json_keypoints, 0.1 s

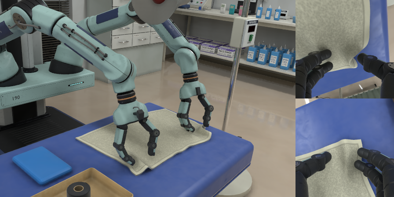R 832 -88 44, 34 3 -94, -35 -92 -16, 53, tips 0 -41 177, 15 36 178, -15 33 178. L 834 255 43, 34 -3 -94, 36 93 10, 55, tips 0 39 177, 15 -38 178, -15 -38 178. Camera 1395 -731 569, -60 71 -36, 74 66 7
{"right": {"points": [791.2, -91.5, 156.8, 845.2, -54.0, 50.0, 819.7, -121.1, 38.4], "thumb": [0.0, -40.6, 176.5], "index": [15.2, 36.4, 178.0], "middle": [-15.2, 32.7, 178.2]}, "left": {"points": [793.2, 258.7, 155.7, 847.6, 289.7, 46.6, 820.8, 220.1, 39.2], "thumb": [0.0, 39.3, 177.1], "index": [15.2, -38.1, 178.4], "middle": [-15.2, -38.3, 178.4]}}

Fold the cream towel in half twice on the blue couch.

{"right": {"points": [788.1, -89.5, 183.6, 843.1, -47.7, 77.5, 815.3, -122.8, 64.5], "thumb": [0.0, -43.1, 176.7], "index": [15.2, 40.4, 178.0], "middle": [-15.2, 40.8, 178.0]}, "left": {"points": [794.1, 258.2, 172.4, 849.4, 291.7, 63.7, 820.8, 217.1, 55.7], "thumb": [0.0, 42.6, 177.1], "index": [15.2, -41.6, 178.4], "middle": [-15.2, -40.3, 178.4]}}
